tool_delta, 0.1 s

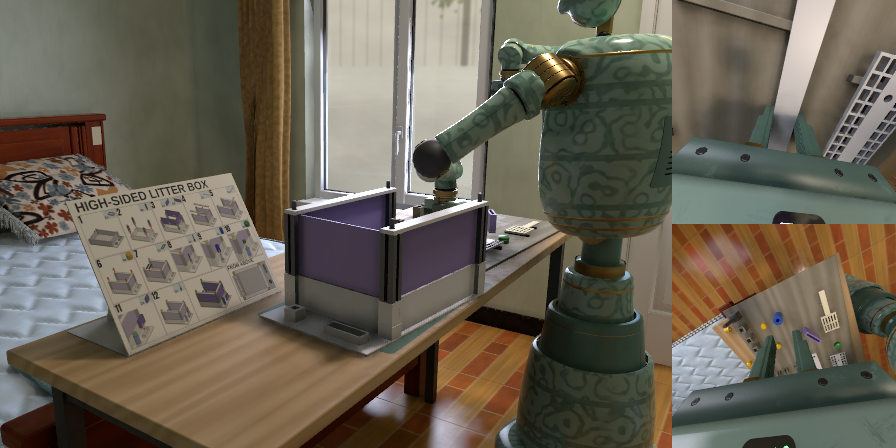R 576 131 2083, 0 100 0, 64 0 -77, 24. L 312 461 1719, 0 100 0, 78 0 -63, 29. Base. Camera 1265, 0 23 97, 100 0 0

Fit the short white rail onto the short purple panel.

R500500500 L500500494500500500471 B500500500
